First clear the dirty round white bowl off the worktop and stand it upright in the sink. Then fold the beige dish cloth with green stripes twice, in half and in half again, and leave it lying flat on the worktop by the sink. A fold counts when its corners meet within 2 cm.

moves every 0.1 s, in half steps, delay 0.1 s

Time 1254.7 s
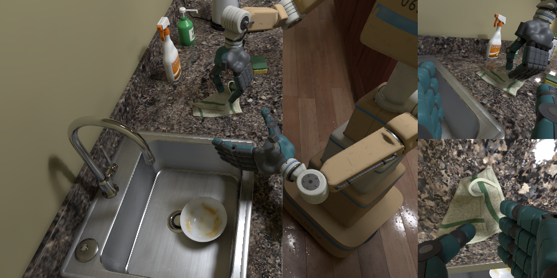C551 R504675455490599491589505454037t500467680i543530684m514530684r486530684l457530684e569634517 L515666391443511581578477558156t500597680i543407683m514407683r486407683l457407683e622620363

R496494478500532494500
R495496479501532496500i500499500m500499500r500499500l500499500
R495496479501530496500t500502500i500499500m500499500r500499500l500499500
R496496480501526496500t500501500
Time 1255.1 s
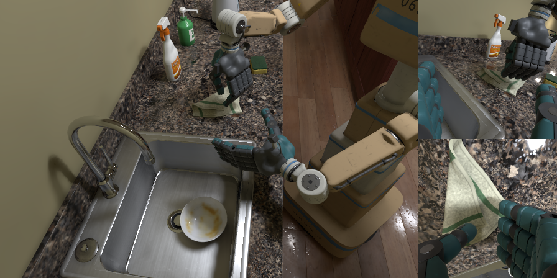C551 R503675450493600494575502434034t500469680i543528684m514528684r486528684l457528684e566635509 L514666391443511581578477558156t500597680i543407683m514407683r486407683l457407683e622620363

R497496486501520496500
R498496493500514497500
hold
hold
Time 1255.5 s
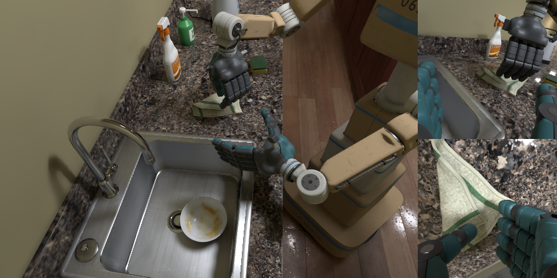C551 R501675448495600495565500424033t500469680i543528684m514528684r486528684l457528684e564635504 L514666391443511581578477558156t500597680i543407683m514407683r486407683l457407683e623620364

R503496500
hold
hold
R501502499i500499500m500499500r500499500l500499500
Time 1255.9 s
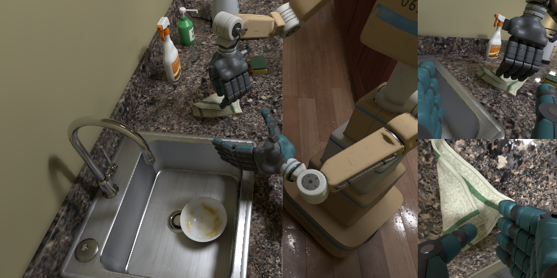C551 R501675448495600495565500424033t500469680i543528684m514528684r486528684l457528684e564635504 L515666391443511581578477558156t500597680i543407683m514407683r486407683l457407683e623620364

R500506497501500499500
R499512499503500497500t500502500
R497514497503500497500i500499500m500499500r500499500l500499500
R497520497503500497500
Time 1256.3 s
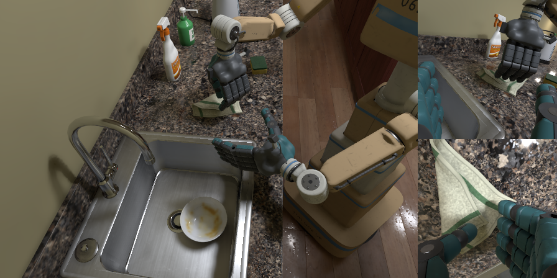C551 R500678448497600497565500424031t500470680i543527684m514527684r486527684l457527684e564635501 L514666391443511581578477558156t500597680i543407683m514407683r486407683l457407683e622620364

R496520496504500498500t500502500i500498500m500498500r500498500l500498500
R496522496504500498500i500499500m500499500r500499500l500499500
R500522494503500497500i500499500m500499500r500499500l500499500
R503522497503500497500
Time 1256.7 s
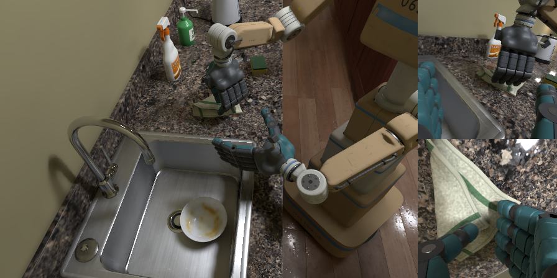C551 R499683447499600499565500424028t500471680i543525684m514525684r486525684l457525684e564636498 L514666391443511581578477558156t500597680i543407683m514407683r486407683l457407683e623620364

R503518497
R501512499
R503508500
R504504498
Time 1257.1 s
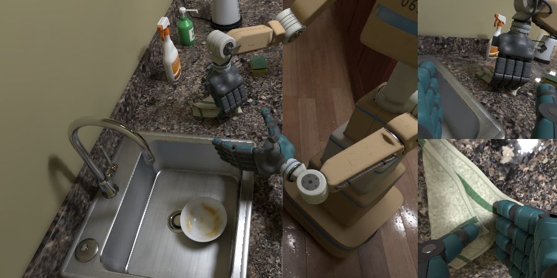C551 R499687446500600500565500424028t500472680i543525683m514525683r486525683l457525683e564636496 L514666391443511581578477558156t500597680i543407683m514407683r486407683l457407683e623620364

hold
hold
R506500500506500505500
R507500498512500511500
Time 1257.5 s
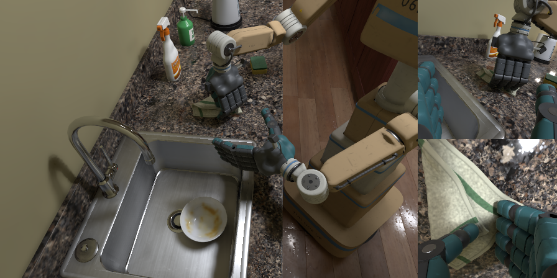C551 R499688446499600501565501424027t500472680i543525683m514525683r486525683l457525683e565637495 L515666391443511581578477558156t500597680i543407683m514407683r486407683l457407683e622620364

R507498498509500508500
Rt500496501i500503500m500503500r500503500l500503500
R500500506t500495501i500505500m500505500r500504500l500504500
R498502509499500499500r500503500l500503500
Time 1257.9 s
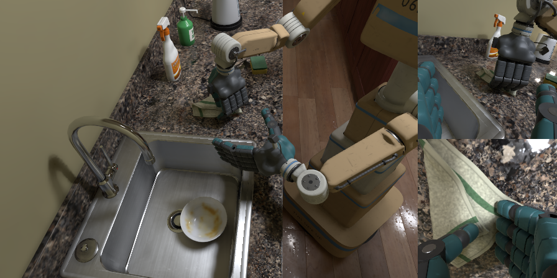C551 R499688446495600506565508424029t500471680i543526683m514526683r486526683l457526683e567639493 L515666391443511581578477558156t500597680i543407683m514407683r486407683l457407683e622620364

R498500509t500490500i500509500m500509500r500506500l500506500
R496500510499500499500t500493500i500505500m500505500r500502500l500502500
R496500510t500488500i500510500m500510500r500506500l500506500
R496500510t500492500i500507500m500507500r500502500l500502500
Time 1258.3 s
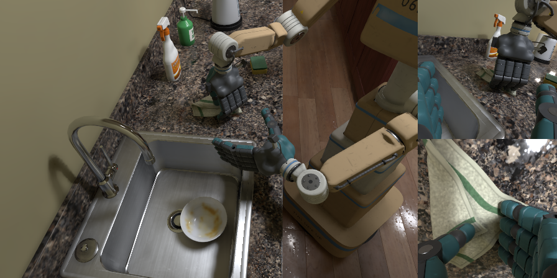C551 R498688448496600505565506424042t500464681i543532683m514532683r486532683l457532683e565637494 L515666391443511581578477558156t500597680i543407683m514407683r486407683l457407683e622620364

R496500510500500500500t500487499i500512500m500512500r500507500l500507500
R498500509t500491499i500509500m500509500r500503500l500503500
R498500509t500487499i500514500m500514500r500506500l500506500
R498500509497500500500
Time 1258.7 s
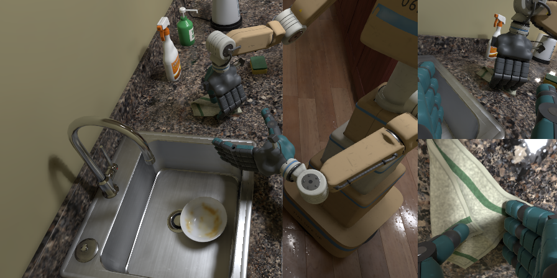C551 R496688449497600504565505424059t500455680i543539683m514539683r486539683l457539683e565636495 L515666391443511581578477558156t500597680i543407683m514407683r486407683l457407683e622620364

R498500509t500486499i500517499m500517499r500507500l500507500
R499500507r500504500l500504500
R497500506t500486499i500519499m500519499r500507500l500507500
R496500507t500490500r500503501l500503501
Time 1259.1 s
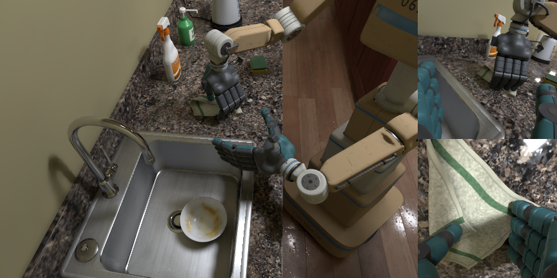C551 R495688451497600503565504424081t500443679i543550683m514550683r486550683l457550683e564636497 L515666391443511581578477558156t500597680i543407683m514407683r486407683l457407683e622620364

R499500507t500487500i500519499m500519499r500506501l500506501
R500500506500502500500i500517499m500517499
R502500504t500498501
Rt500505501i500501500m500501500r500496500l500496500
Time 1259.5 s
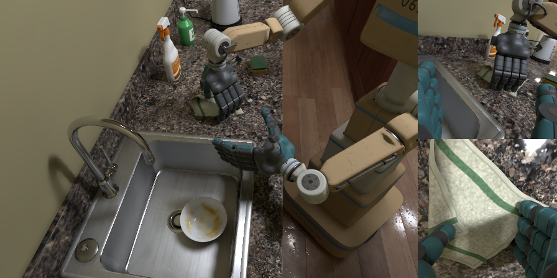C551 R494688452498600503565503424104t500432679i543561683m514561683r486561683l457561683e563635498 L515666391443511581578477558156t500597680i543407683m514407683r486407683l457407683e622620364

Rt500507501i500496500m500496500
Ri500495500m500495500
Rt500505500
hold
hold
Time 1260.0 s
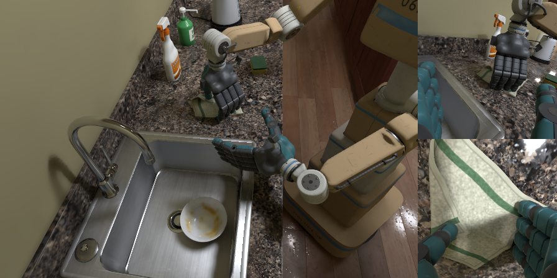C551 R494688452498600503565503424094t500438680i543558683m514558683r486558683l457558683e563635498 L515666391443511581578477558156t500597680i543407683m514407683r486407683l457407683e622620363

Ri500498500m500498500
Rr500498501l500498501
R500498506i500499501m500499501r500499501l500499501
R498498509t500500501i500501500m500501500r500501500l500501500
R495498512500500500500t500494500i500507500m500507500r500507500l500507500
R493498513t500498500i500502500m500502500r500502500l500502500
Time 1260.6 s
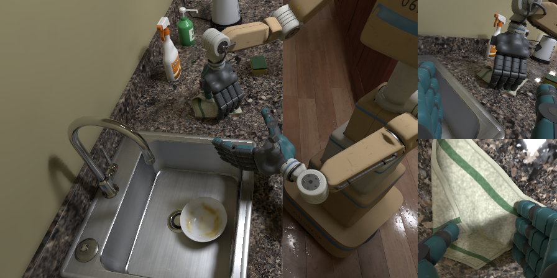C551 R493688453498600503565503424093t500439680i543558683m514558683r486558683l457558683e562634498 L515666391443511581578477558156t500597680i543407683m514407683r486407683l457407683e622620364

R495498512t500493500i500507500m500507500r500506500l500506500
R496496510t500496500i500503500m500503500r500501500l500501500
R495496512t500489500i500509500m500509500r500506500l500506500
R495498512499500501500t500493500i500504500m500504500r500501500l500501500
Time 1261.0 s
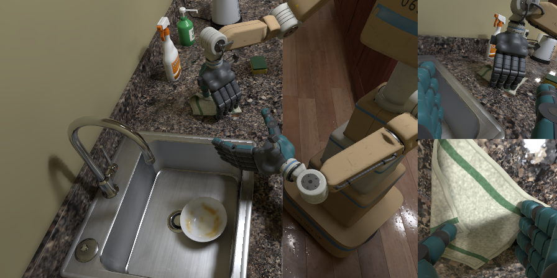C551 R491688455499600502565503424103t500435680i543563683m514563683r486563683l457563683e561633500 L514666391443511581578477558156t500597680i543407683m514407683r486407683l457407683e622620364

R496498510t500488500i500510500m500510500r500506500l500506500
R498498509t500492500i500507500m500507500r500502500l500502500
R496498507t500487499i500513499m500513499r500507500l500507500
R496498507t500491499r500503500l500503500
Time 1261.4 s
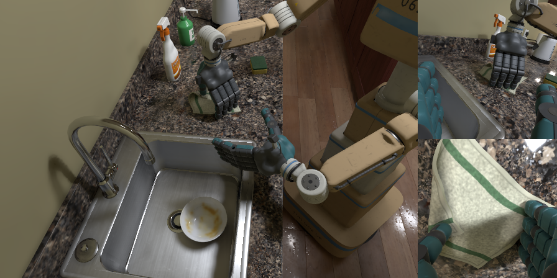C551 R490688458498600502565502424122t500424681i543571683m514571683r486571683l457571683e560632502 L515666391443511581578477558156t500597680i543407683m514407683r486407683l457407683e623620363

R495498509t500487498i500515499m500515499r500508500l500507500
R496498510500500500500t500483497i500519498m500519498r500512500l500509500
R498492509t500481497i500522497m500522497r500516499l500511500
R497486506t500481496i500522496m500522496r500516499l500509500
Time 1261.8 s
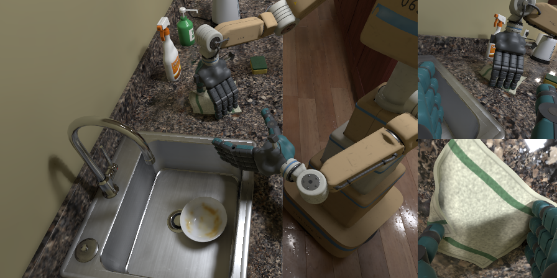C551 R488688460499600502565502424153t500408679i543587683m514587683r486587683l457587683e559631503 L514666391443511581578477558156t500597680i543407683m514407683r486407683l457407683e623620363

R497478506t500490499i500513498m500513498r500508500l500504501
R497474506t500505502i500496501m500496501r500494501l500493501
R500470506499496501500t500510504i500494502m500494502r500494502l500493502
R500466506497490503500
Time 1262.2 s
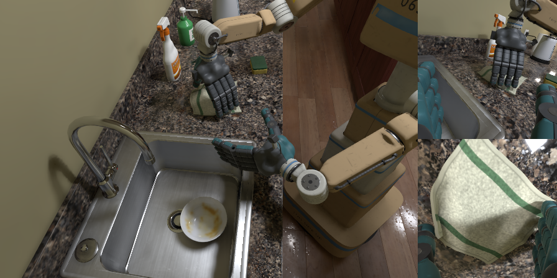C551 R487684461498600501565502424156t500401678i543592683m514592683r486592683l457592683e558630504 L514666391443511581578477558156t500597680i543407683m514407683r486407683l457407683e623620363

R505466507495486506500t500506501i500496500m500496500r500496500l500496500
R507466507493482507500t500509500i500491500m500491500r500491500l500491500
R510468507492480506500t500512500i500488500m500488500r500488500l500488500
R513472507493484505500t500512500i500488500m500488500r500488500l500488500
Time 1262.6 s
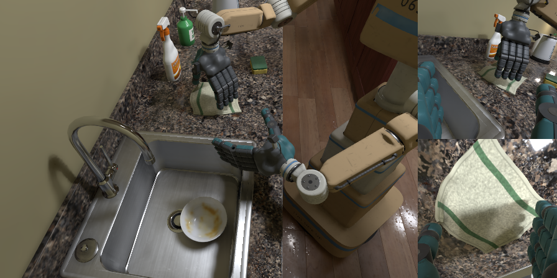C551 R487678462494600497574502432147t500411681i543584684m514584684r486584684l457584684e558628510 L515666391443511581578477558156t500597680i543407683m514407683r486407683l457407683e623620363

R513478504494488503500t500511500i500488500m500488500r500488500l500488500
R510484504497492503500t500511500i500488500m500488500r500488500l500488500
R506490500499494501500t500511500i500488500m500488500r500488500l500488500
Rt500511500i500488500m500488500r500488500l500488500
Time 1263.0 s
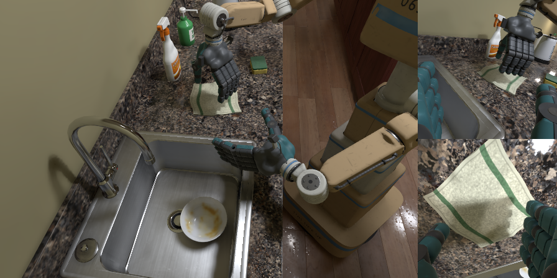C551 R489674463492599493579502439120t500424681i543570684m514570684r486570684l457570684e559626516 L515666391443511581578477558156t500597680i543407683m514407683r486407683l457407683e622620363

Rt500511500i500489500m500489500r500489500l500489500
Rt500511500i500495500m500495500r500495500l500495500
Rt500509500i500495500m500495500r500495500l500495500
Rt500501500i500499500m500499500r500499500l500499500
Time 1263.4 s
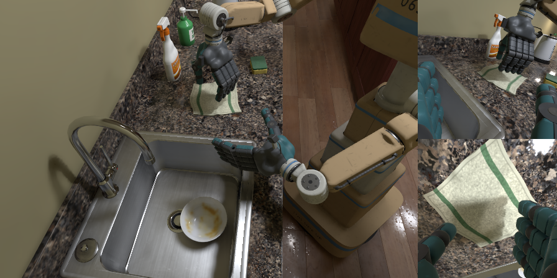C551 R489674463492599493580502440098t500435681i543559684m514559684r486559684l457559684e559626516 L514666391443511581578477558156t500597680i543407683m514407683r486407683l457407683e622620363

Rt500499500i500498500m500498500r500498500l500498500
Rt500503500
R504496501500498500500t500502500
R504496501500494500500t500505500i500498500m500498500r500498500l500498500
R504494501501486501500t500503500
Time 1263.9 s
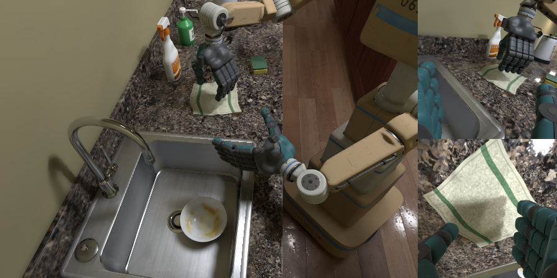C551 R489674463492599493581502441093t500439681i543557684m514557684r486557684l457557684e559626517 L515666391443511581578477558156t500597680i543407683m514407683r486407683l457407683e623620363

R504494501501478501500t500501500i500499500m500499500r500499500l500499500
R504496501503472500500t500504500i500498500m500498500r500498500l500498500
R503496503503468500500t500503500
R503494503503466503500t500502500i500499500m500499500r500499500l500499500
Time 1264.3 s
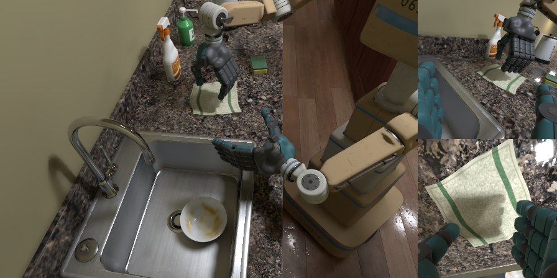C551 R489674463493600493590503456089t500441681i543555684m514555684r486555684l457555684e559626516 L515666391443511581578477558156t500597680i543407683m514407683r486407683l457407683e623620363

R503494503503466503500i500499500m500499500r500499500l500499500
R503496503504464501500 L513490504
R503496500503464500500t500504500i500498500m500498500r500498500l500498500
R504496501503464500500t500503500i500497500m500497500r500497500l500497500
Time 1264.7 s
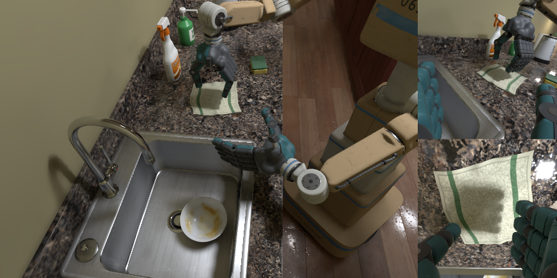C551 R489674464494600494598505482087t500442681i543555684m514555684r486555684l457555684e559626516 L515666391443511581578477558156t500597680i543407683m514407683r486407683l457407683e623621364

R504494504504464501500t500502500i500499500m500499500r500499500l500499500
R504494504503466503500i500499500m500499500r500499500l500499500
R504494501501466501500
R503496503503464500500t500504500i500498500m500498500r500498500l500498500
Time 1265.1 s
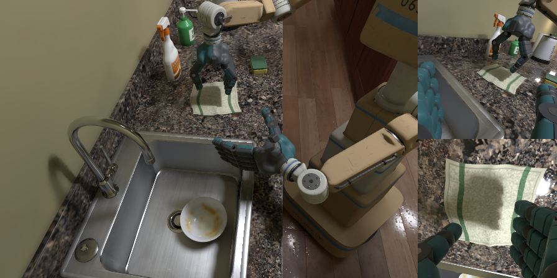C551 R490674464495600494599505509083t500444681i543553684m514553684r486553684l457553684e558625516 L515666391443511581578477558156t500597680i543407683m514407683r486407683l457407683e624621364

R503496503504464501500t500503500i500497500m500497500r500497500l500497500
R504496501503464503500i500499500m500499500r500499500l500499500
R506496503503464503500i500499500m500499500r500499500l500499500
R506496503503464500500
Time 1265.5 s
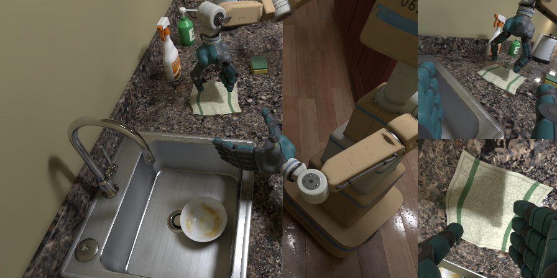C551 R490674465496600496593505537080t500446681i543551684m514551684r486551684l457551684e558625516 L515666391443511581578477558156t500597680i543407683m514407683r486407683l457407683e624621364

R504496501503466500500t500503500i500498500m500498500r500498500l500498500
R503496500503466500500t500504500i500496500m500496500r500496500l500496500
R504498501503464500500t500502500i500499500m500499500r500499500l500499500
R504498501500464500500i500499500m500499500r500499500l500499500
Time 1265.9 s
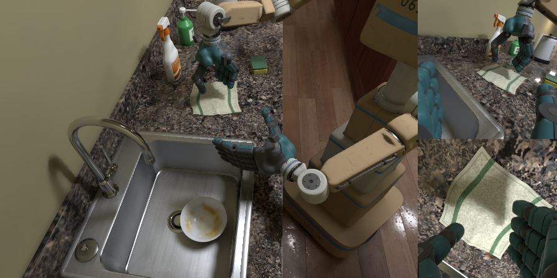C551 R490674465497600497577504564075t500448681i543549684m514549684r486549684l457549684e558625515 L515666391443511581578477558156t500597680i543407683m514407683r486407683l457407683e624621364

R506498503500464500500t500501500
R506498505503466500500t500504499i500498500m500498500r500498500l500498500
R504498504503466500500i500496500m500496500r500496500l500496500
R503496503501464499500t500503500i500499500m500499500r500499500l500499500
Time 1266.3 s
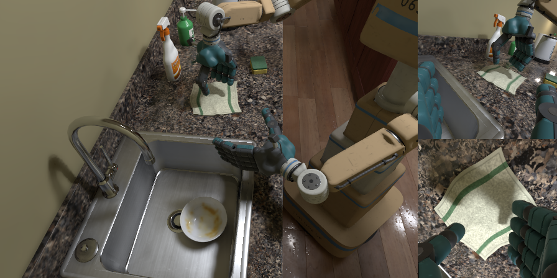C551 R490674466498600497560503580073t500449680i543548684m514548684r486548684l457548684e558625515 L515666391443511581578477558156t500597680i543407683m514407683r486407683l457407683e624621364

R503496503501464499500i500499500m500499500r500499500l500499500
R504498501501464501500t500501500
R504500501501464501500t500503500i500498500m500498500r500498500l500498500
R506502503503464500500t500504500i500495500m500495500r500495500l500495500
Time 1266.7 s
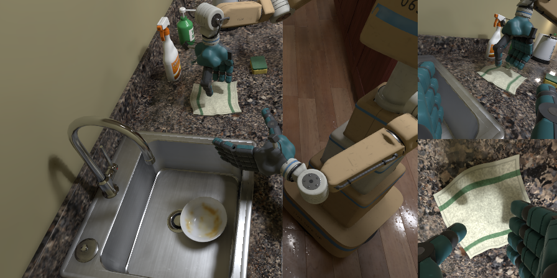C551 R490675466499600498532502595069t500452680i543547684m514547684r486547684l457547684e558625515 L515666391443511581578477558156t500597680i543407683m514407683r486407683l457407683e624621364

R504502501503466500500t500502500i500499500m500499500r500499500l500499500
R504500501503466500500i500498500m500498500r500498500l500498500
R506498503500470500500t500501500
R507498501500476500500t500504500i500498500m500498500r500498500l500498500
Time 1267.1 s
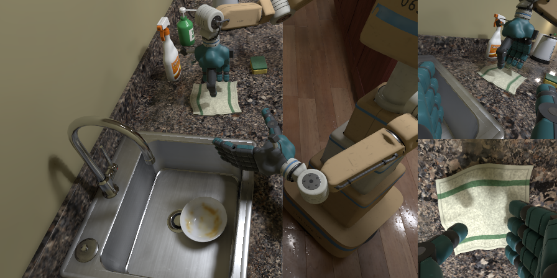C551 R491676467500600500509500600065t500453680i543544684m514544684r486544684l457544684e558626514 L515666391443511581578477558156t500597680i543407683m514407683r486407683l457407683e624621364

R506498503501482501500t500501500i500499500m500499500r500499500l500499500
R504498501501490501500t500504500i500498500m500498500r500498500l500498500
R503496500500496500500t500501500i500498500m500498500r500498500l500498500
R503496500t500503500
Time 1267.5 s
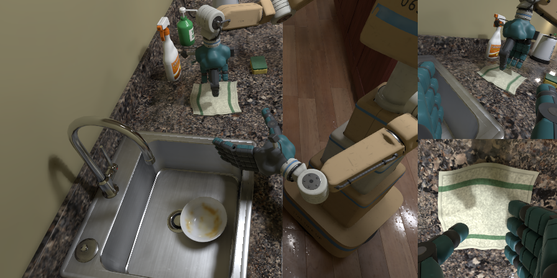C551 R491676467500600500497500600061t500455681i543543684m514543684r486543684l457543684e558626514 L515666391443511581578477558156t500597680i543407683m514407683r486407683l457407683e624621364

Rt500500499
Rt500499500
Rt500499500
hold
R503500500
R503504500
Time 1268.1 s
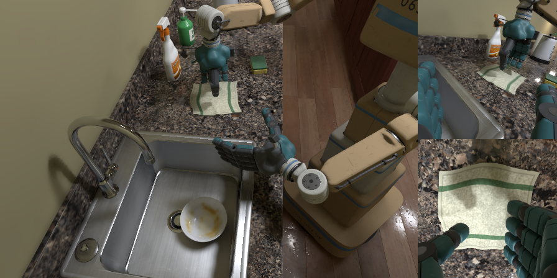C551 R491676467500600500497500600060t500456680i543542684m514542684r486542684l457542684e558626514 L515666391443511581578477558156t500597680i543407683m514407683r486407683l457407683e624621364

R503510500
R503514500
R503520500
R503522500
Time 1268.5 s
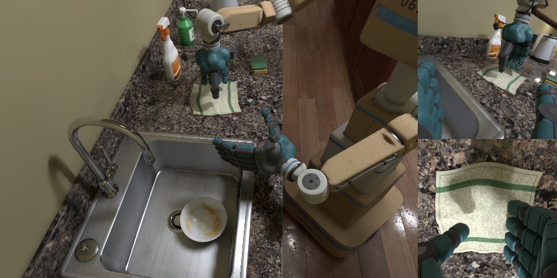C551 R491680467500600500497500600060t500456680i543542684m514542684r486542684l457542684e559627513 L515666391443511581578477558156t500597680i543407683m514407683r486407683l457407683e624621364

R503522500
R503522500
R503520500
R503518500
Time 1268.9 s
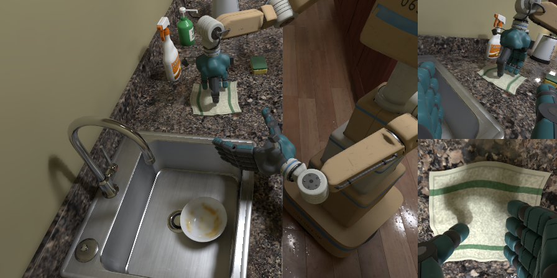C551 R491686467500600500497500600060t500456680i543542684m514542684r486542684l457542684e560629512 L515666391443511581578477558156t500597680i543407683m514407683r486407683l457407683e624621364

R503512500
R503506500
R503502500
hold
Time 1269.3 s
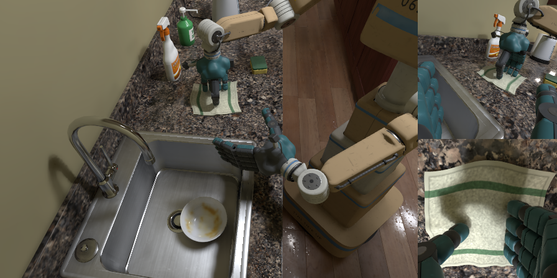C551 R491688467500600500497500600060t500456680i543541684m514541684r486541684l457541684e561630511 L515666391443511581578477558156t500597680i543407683m514407683r486407683l457407683e624621364

hold
R503502497t500501500i500499500m500499500r500499500l500499500
R503502494t500504499i500498499m500498499r500498499l500498499
Rt500507499i500497499m500497499r500497499l500497499
R505500494i500497499m500497499r500497499l500497499
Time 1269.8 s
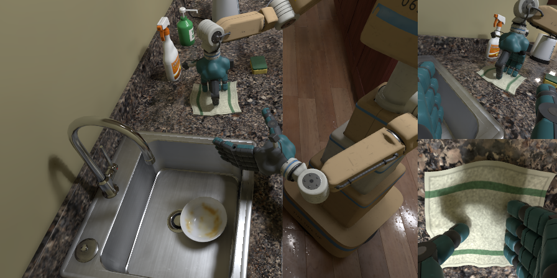C551 R490688466500600500497500600057t500457680i543541683m514541683r486541683l457541683e561630510 L515666391443511581578477558156t500597680i543407683m514407683r486407683l457407683e623621364

Ri500497500m500497500r500497500l500497500
R507500495t500504499i500497500m500497500r500497500l500497500
R507498495t500504500i500497500m500497500r500497500l500497500
R507498495t500504500i500497500m500497500r500497500l500497500
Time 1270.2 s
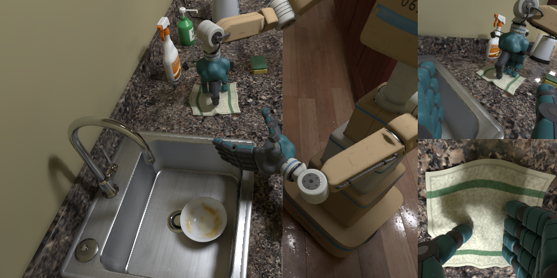C551 R490688466500600500497500600050t500462679i543538683m514538683r486538683l457538683e561631510 L515666391443511581578477558156t500597680i543407683m514407683r486407683l457407683e623621364

R504500496
R504498496t500503500i500497500m500497500r500497500l500497500
R504498496t500503500i500497500m500497500r500497500l500497500
R504498496500500500500t500503500i500497500m500497500r500497500l500497500 L509492502
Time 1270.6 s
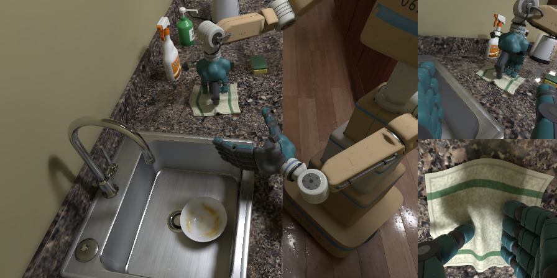C551 R491688465500600500497500600044t500465679i543535683m514535683r486535683l457535683e561631509 L515666391443511581578477558156t500597680i543407683m514407683r486407683l457407683e624621364

R505498494t500503500i500497500m500497500r500497500l500497500
R505498494t500503500
R505498494t500503500i500498500m500498500r500498500l500498500
R503500494t500503500i500498500m500498500r500498500l500498500
